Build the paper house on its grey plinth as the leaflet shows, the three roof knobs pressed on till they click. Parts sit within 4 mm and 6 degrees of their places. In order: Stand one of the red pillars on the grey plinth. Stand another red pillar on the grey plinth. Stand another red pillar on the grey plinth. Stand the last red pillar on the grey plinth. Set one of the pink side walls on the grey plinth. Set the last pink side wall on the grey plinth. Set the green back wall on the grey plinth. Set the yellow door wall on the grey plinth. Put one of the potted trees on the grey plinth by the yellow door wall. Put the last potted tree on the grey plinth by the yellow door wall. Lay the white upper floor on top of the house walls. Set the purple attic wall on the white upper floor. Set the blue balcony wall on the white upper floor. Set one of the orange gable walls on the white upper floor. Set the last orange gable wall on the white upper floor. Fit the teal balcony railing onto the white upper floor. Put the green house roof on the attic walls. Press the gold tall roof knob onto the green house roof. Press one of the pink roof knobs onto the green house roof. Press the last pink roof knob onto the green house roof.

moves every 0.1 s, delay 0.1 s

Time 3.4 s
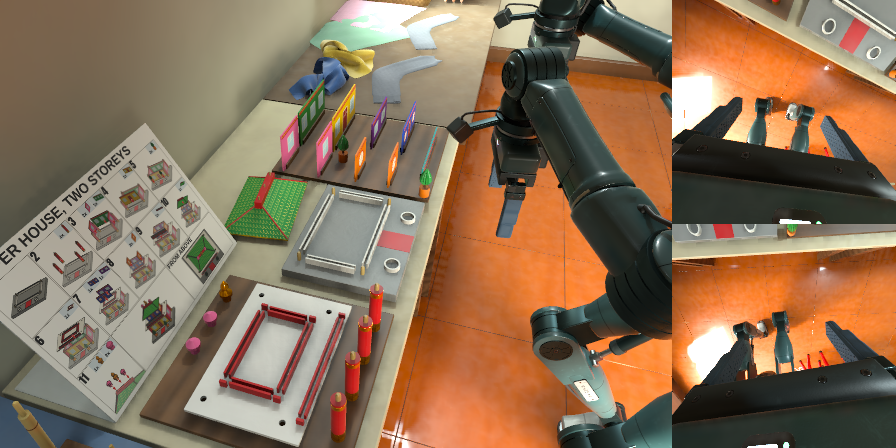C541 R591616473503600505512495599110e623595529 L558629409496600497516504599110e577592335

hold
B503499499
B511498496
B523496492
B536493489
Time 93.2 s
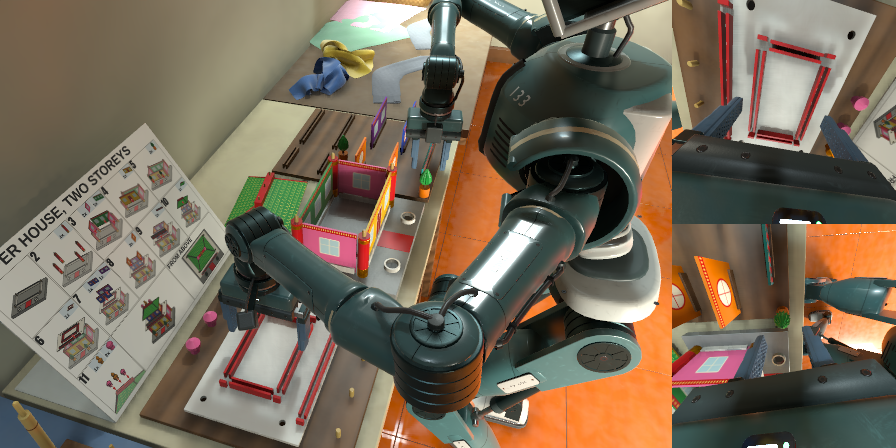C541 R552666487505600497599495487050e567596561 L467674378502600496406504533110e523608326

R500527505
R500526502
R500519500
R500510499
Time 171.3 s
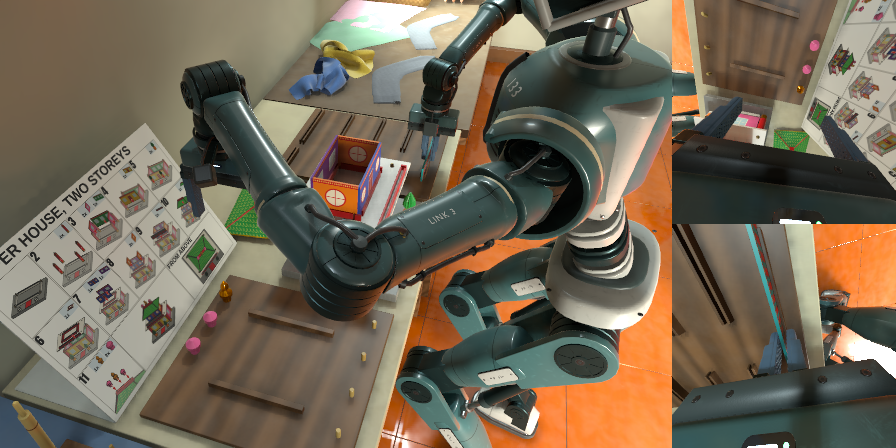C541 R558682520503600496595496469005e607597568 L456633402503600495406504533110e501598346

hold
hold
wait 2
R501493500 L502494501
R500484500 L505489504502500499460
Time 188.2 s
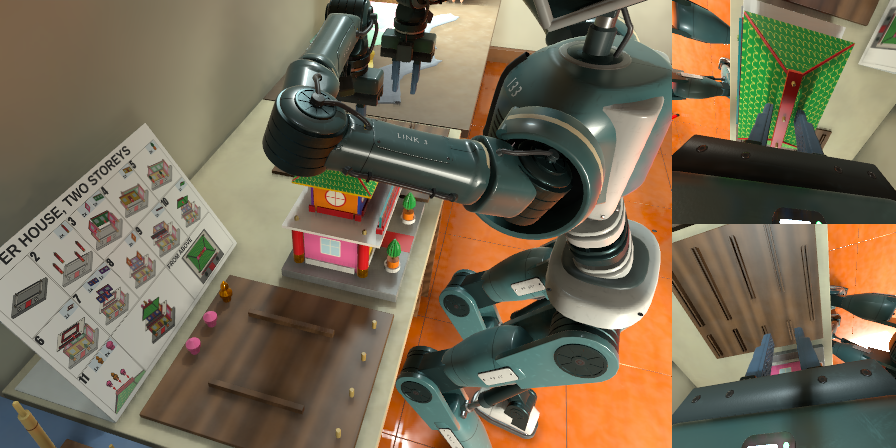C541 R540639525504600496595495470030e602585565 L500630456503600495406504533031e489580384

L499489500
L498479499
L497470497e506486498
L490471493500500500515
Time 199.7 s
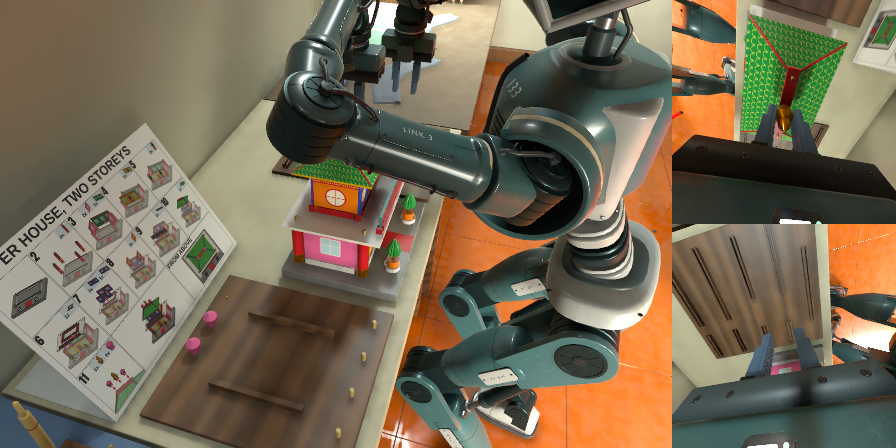C541 R540639525504600496595495470030e602585565 L500620456503600495406505533022e491576385

L500506501
L500505501
L500506500
L500506500
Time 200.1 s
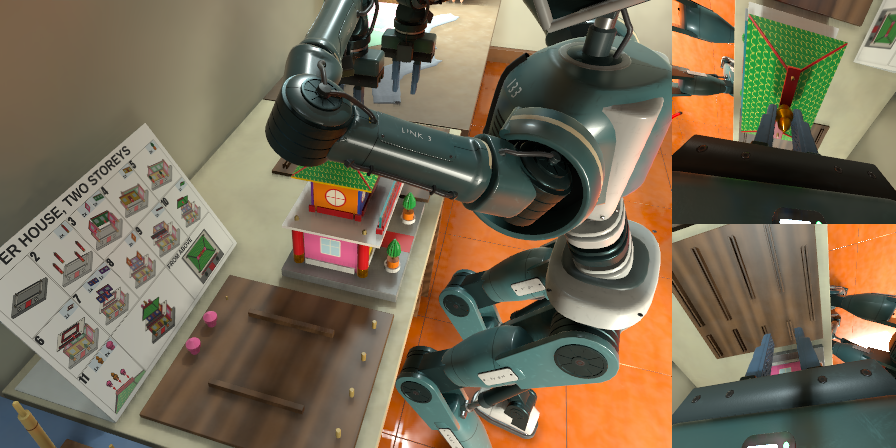C541 R540639525504600496595495470030e602585565 L500622456503600495406505534022e490577385

L500505500500499500500
L500503500
L500503500
L500503500
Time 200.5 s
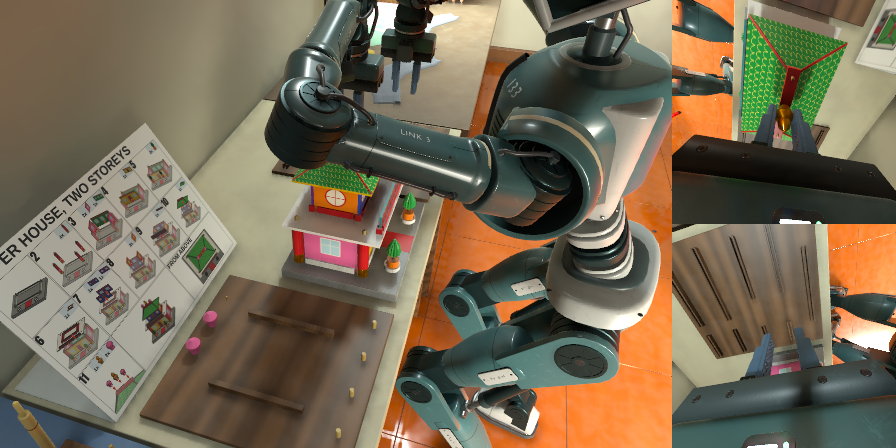C541 R540639525504600496595495470030e602585565 L500624456503600495406505533022e490577385

hold
hold
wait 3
L500500500500500500518
hold
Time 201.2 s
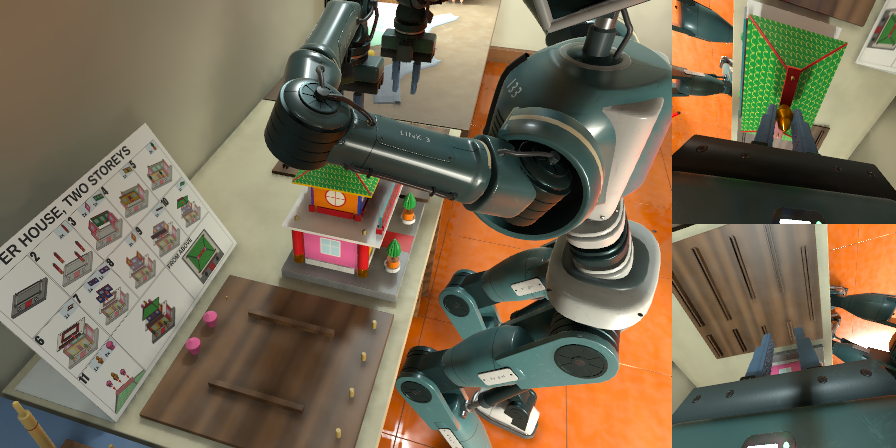C541 R540639525504600496595495470030e602585565 L500625456503600495406505533022e490578385

hold
hold
L500498500
L500493500
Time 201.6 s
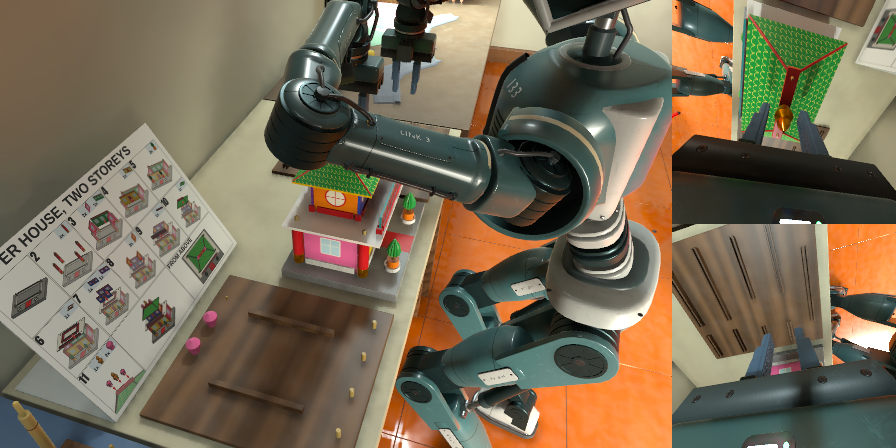C541 R540639525504600496595495470030e602585565 L500625456503600495406505533040e490578385

L500485500
L500474500
L499466500500500500506
L494472496
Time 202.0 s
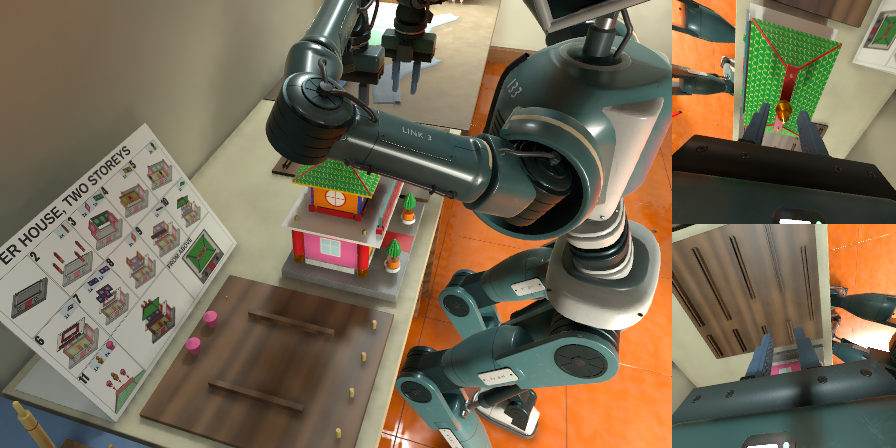C541 R540639525504600496595495470030e602585565 L500618456503600495406505533040e491575385

L488485489e503495489
L480503479e501505478
L475517471
L471526468
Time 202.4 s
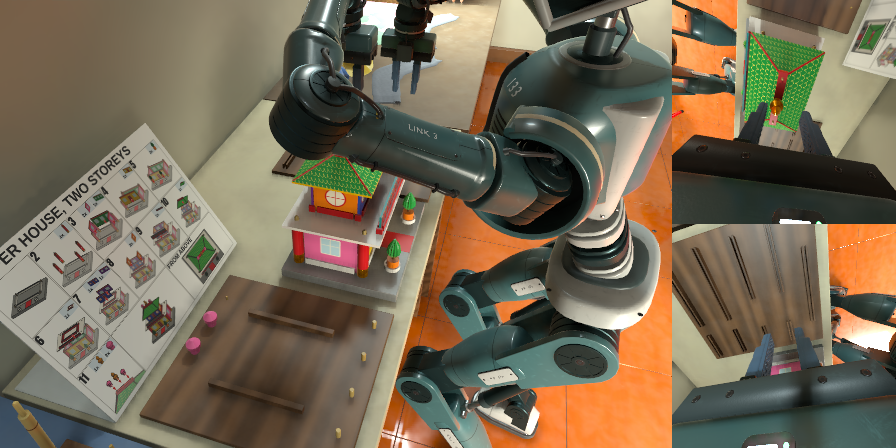C541 R540639525504600496595495470030e602585565 L496611452503600496406504533046e492574381

L469528469
L469531470
L468534470
L467534470
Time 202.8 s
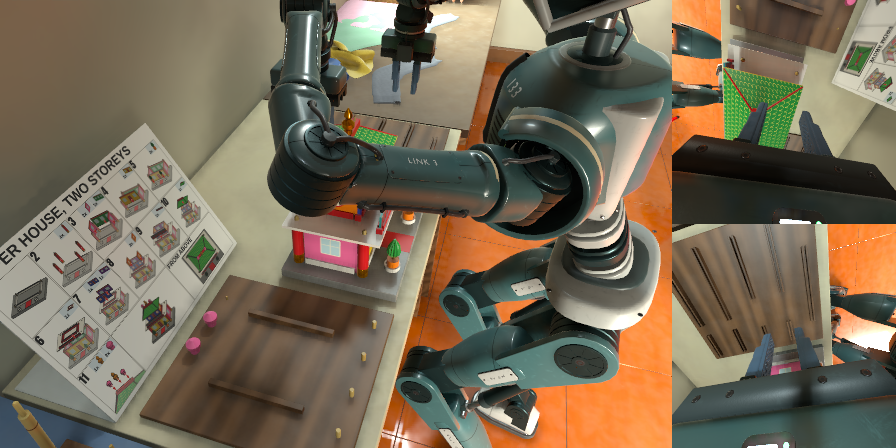C541 R540639525504600496595495470030e602585565 L483623438503600496406505533046e492583367

L466534471e507517475
L467533470
L469533468
L470533467
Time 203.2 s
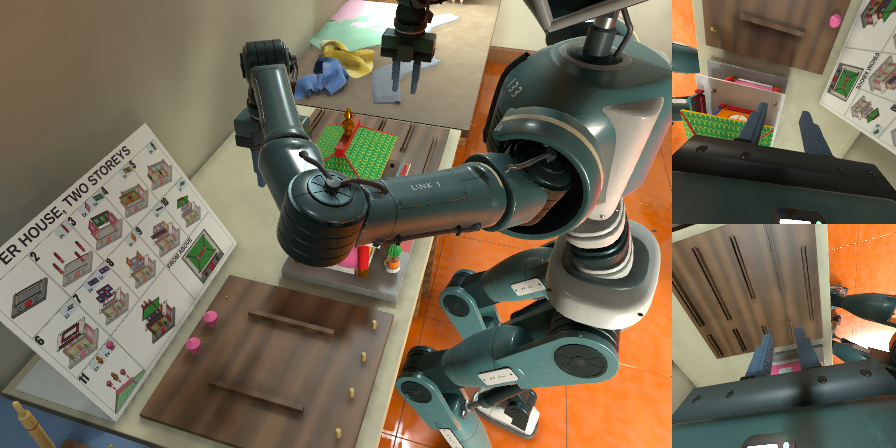C541 R540639525504600496595495470030e602585565 L469638426503600496406505533046e495592357

L469533467
L468533469
L469534471
L470534472500500501500
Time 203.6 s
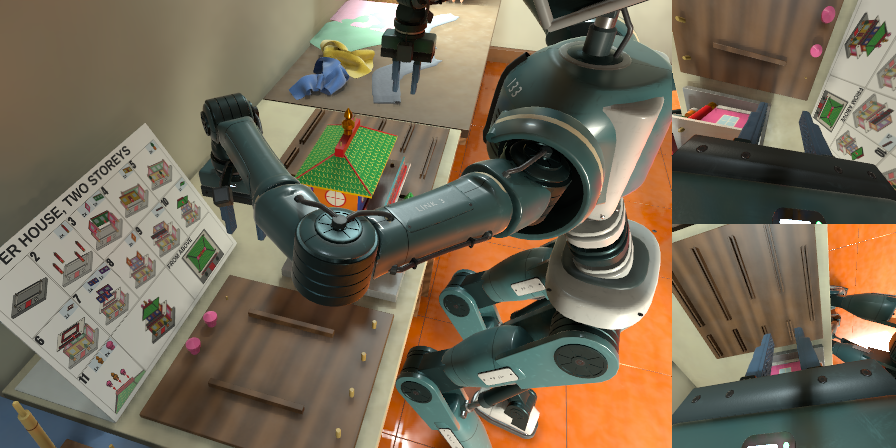C541 R540639525504600496595495470030e602585565 L456652412504600496406505533046e498598350

L472535472
L474536474
L477536479e498507503
L485530487e497504504
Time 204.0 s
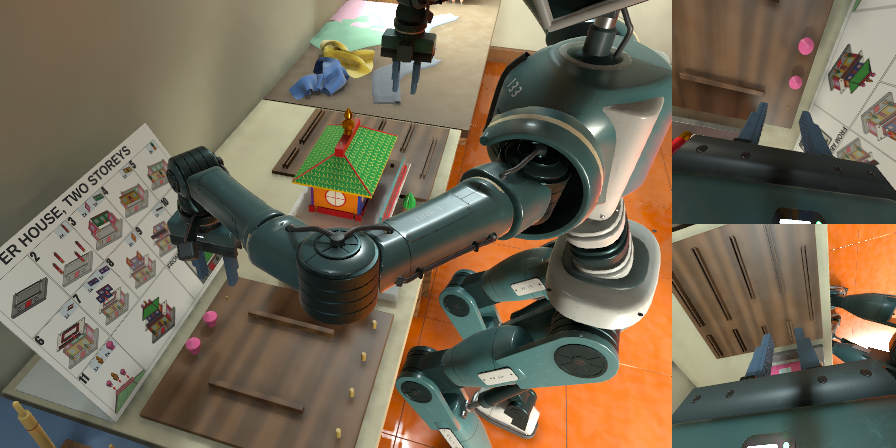C541 R540639525504600496595495470030e602585565 L444667400503600496406505533046e499603348

L493522495
L498513498
L499507499
L500504500
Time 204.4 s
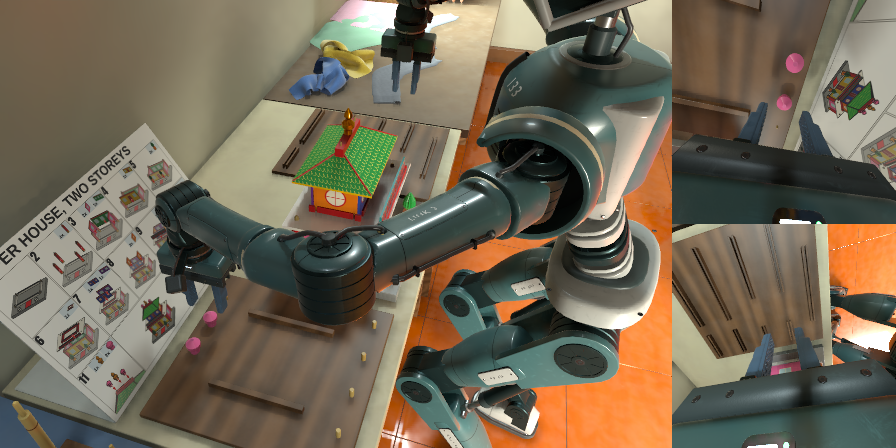C541 R540639525504600496595495470030e602585565 L439677397503600495406504533046e498605350

hold
hold
L500500500
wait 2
L500504500
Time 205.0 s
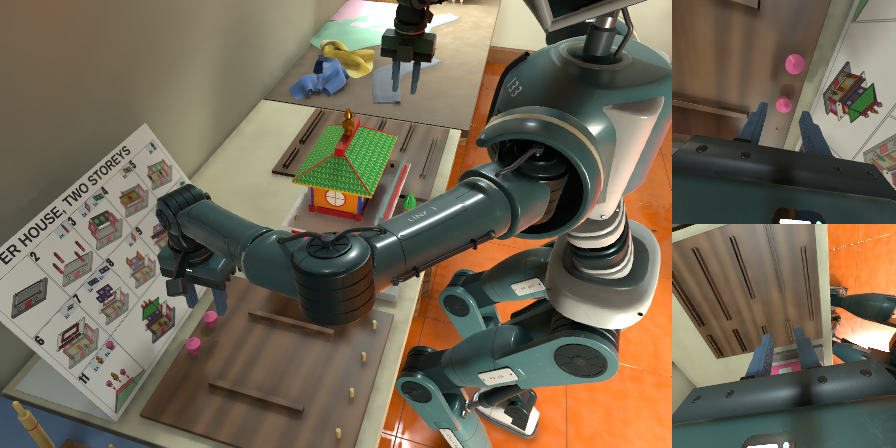C541 R540639525504600496595495470030e602585565 L439678397503600496406504533046e498605350

L500508500500501500494
L499515500
L499520500
L500519500
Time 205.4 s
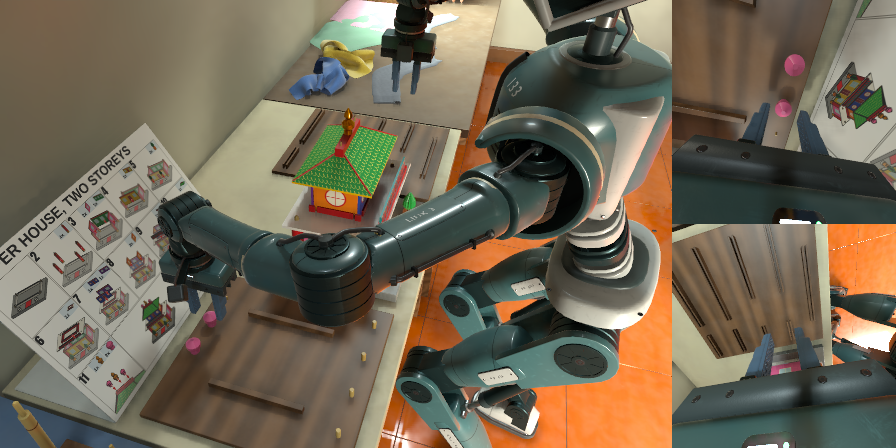C541 R540639525504600496595495470030e602585565 L439682397503600495406504534040e497606350

L500512500
L500506500
hold
hold
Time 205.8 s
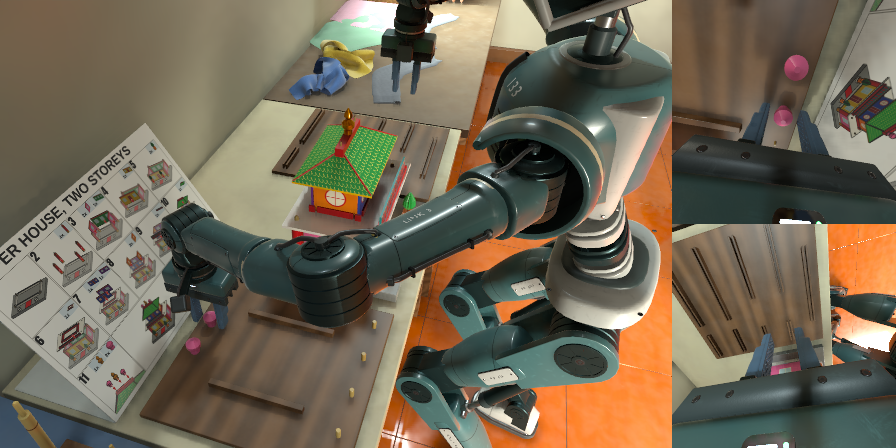C541 R540639525504600496595495470030e602585565 L439687397503600495406504534040e497608351

L500499500500500500460
hold
hold
hold
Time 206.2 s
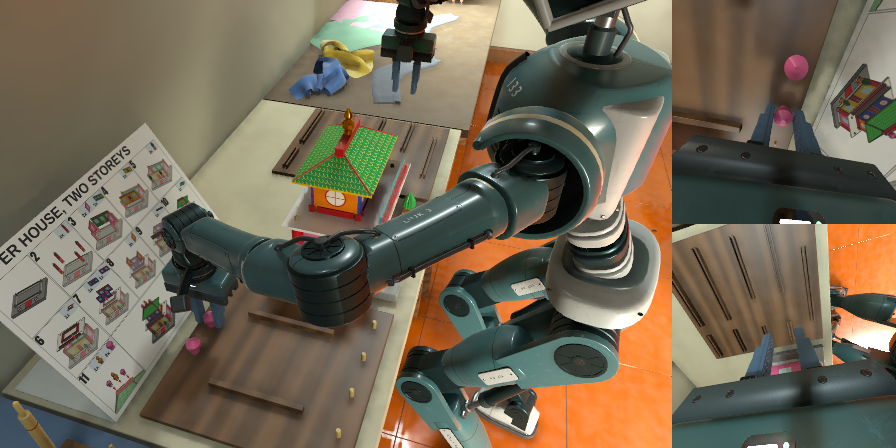C541 R540639525504600496595495470030e602585565 L439687397503600495406504534023e497608351

hold
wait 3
L500493501
L501484502
L508472508
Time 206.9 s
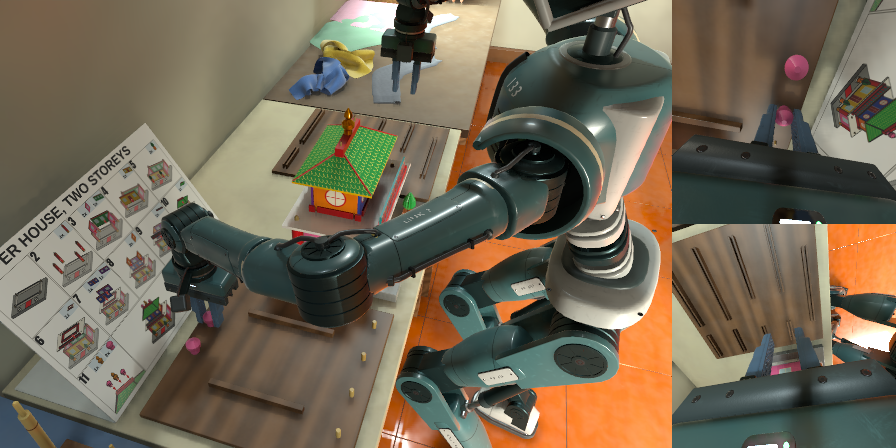C541 R540639525504600496595495470030e602585565 L439686397503600495406504534022e497608351

L516463515
L523459520
L527458522
L530458523
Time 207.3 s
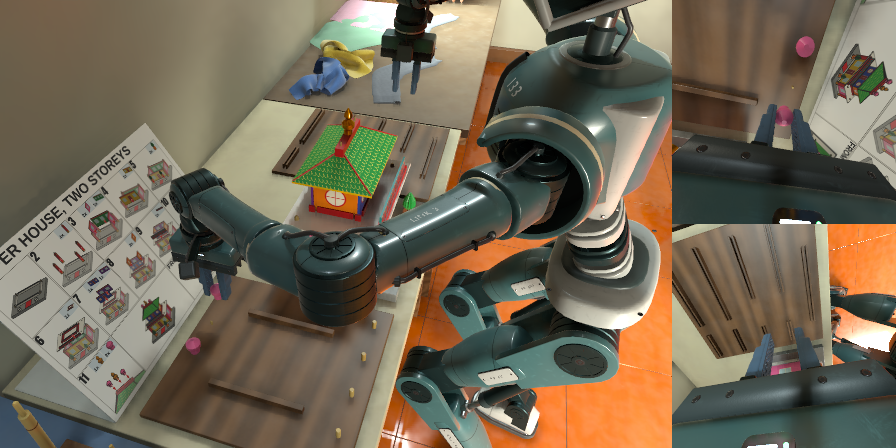C541 R540639525504600496595495470030e602585565 L445672402502600496406504534022e498604349

L532458524
L532461525e498485505
L531463527
L532462529
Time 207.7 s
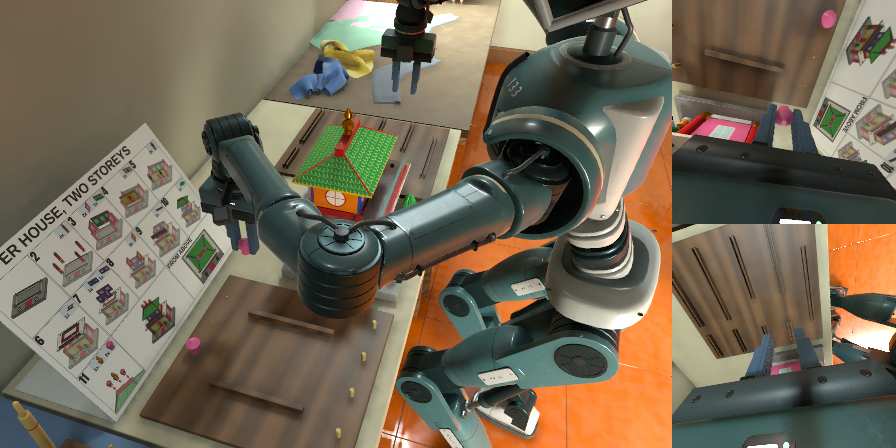C541 R540639525504600496595495470030e602585565 L458654412502600496406503534022e499599349

L535461529
L535463527
L533465526
L533465526
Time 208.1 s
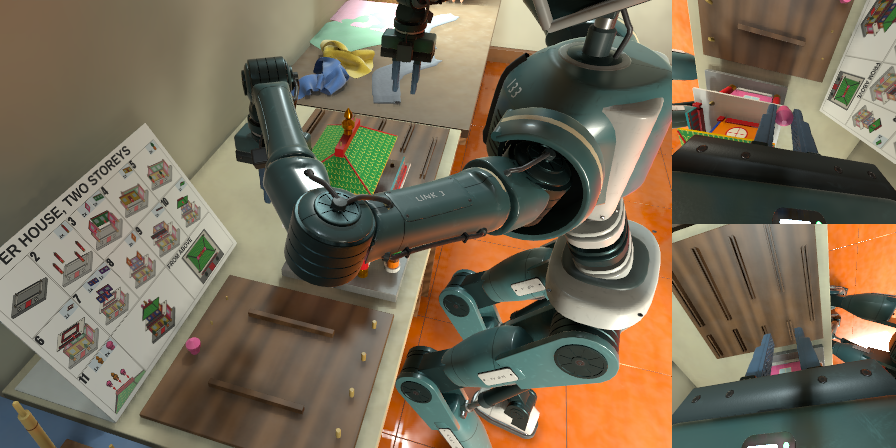C541 R540639525504600496595495470030e602585565 L472638424502600495406504534022e496593354

L535464527
L535464528e495474527
L534466528
L529474525
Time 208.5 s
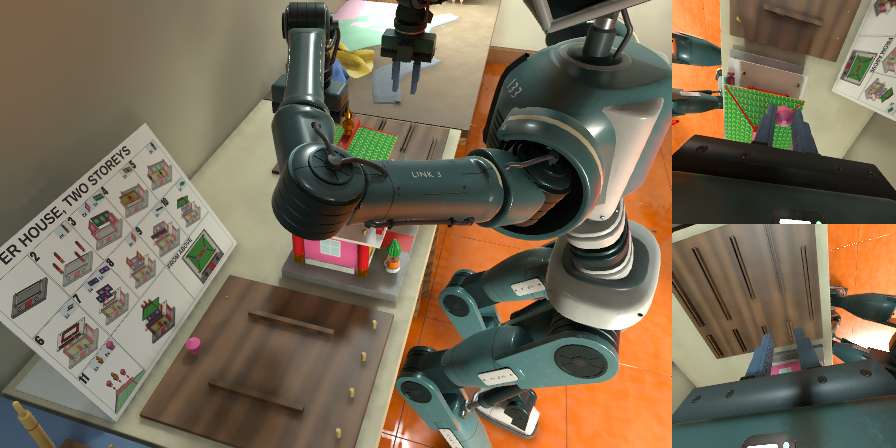C541 R540639525504600496595495470030e602585565 L487623435502600495406504534022e493584364

L524485521
L515499513
L507509506
L501511502
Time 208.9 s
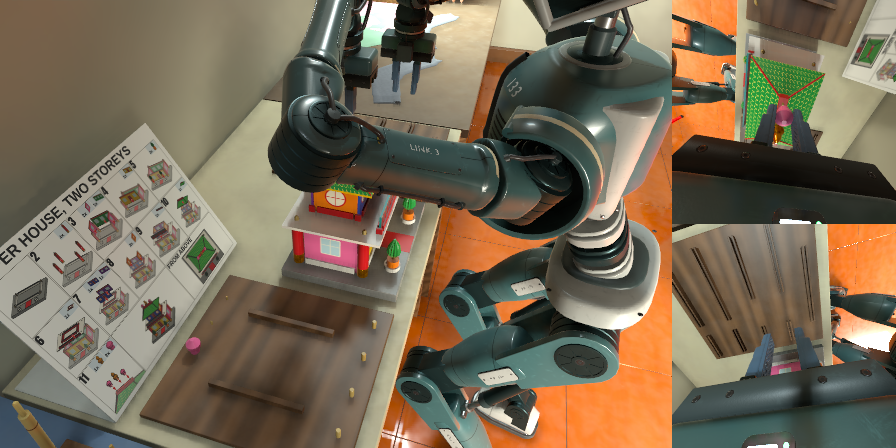C541 R540639525504600496595495470030e602585565 L497616444502600495406504534022e492577373

L499508501
L499505501
hold
hold
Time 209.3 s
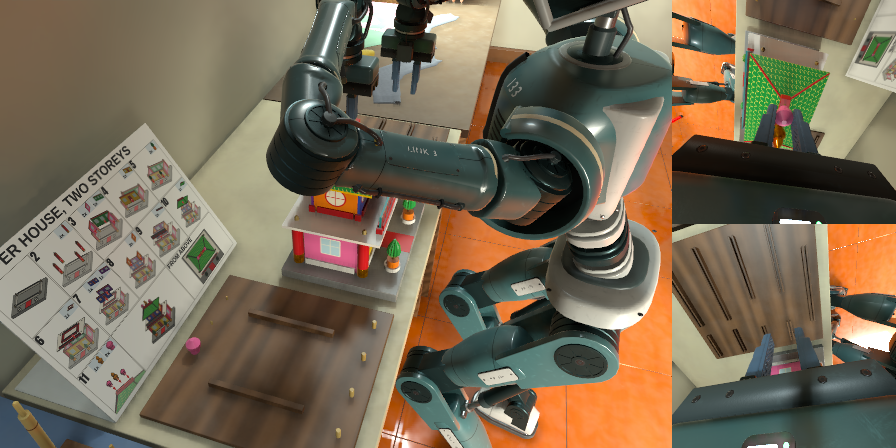C541 R540639525504600496595495470030e602585565 L497620445503600495406504534022e492579374

hold
L500503501500499500500
L500505502
L499506502
L499505502
